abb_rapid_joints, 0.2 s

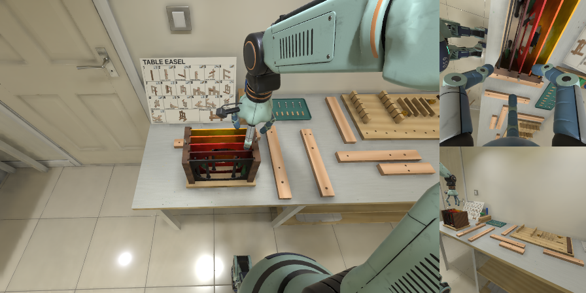R joints -20 7 112 -2 55 31, 386 141 289, 0 1 -100, 98 -18 0, 73, tips 0 -45 146, 39 22 147, -38 22 147. Torso joints 302. Base. Camera 41 213 742, 54 3 -84, 5 -100 0
MoveAbsJ [-20.0,7.3,112.1,-1.9,55.0,31.3], vmax, fine, tool0;
g_MoveTo 73.2;
Set_thumb [0.0,-45.1,146.5];
Set_index [38.7,22.4,146.5];
Set_middle [-38.0,22.0,146.6];
Set_torso [302.4];
Set_base [0.0,0.0,0.0];

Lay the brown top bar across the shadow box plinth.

MoveAbsJ [-13.9,7.7,111.0,-1.7,55.7,31.1], vmax, fine, tool0;
g_MoveTo 74.0;
Set_thumb [0.0,-45.3,146.5];
Set_index [39.1,22.5,146.4];
Set_middle [-39.4,22.8,145.9];
Set_base [0.0,-0.1,0.0];
